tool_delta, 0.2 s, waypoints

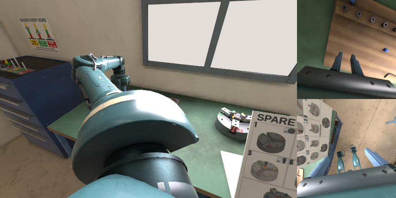R 451 156 -81, 0 100 0, 18 0 -98, 110. L -175 406 681, 0 100 0, 96 0 -29, 26. Base. Head 80 34. Camera 488, 0 56 83, 100 0 0

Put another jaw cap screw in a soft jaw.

R500500500500500500500 L500500500 B462520438 E500500
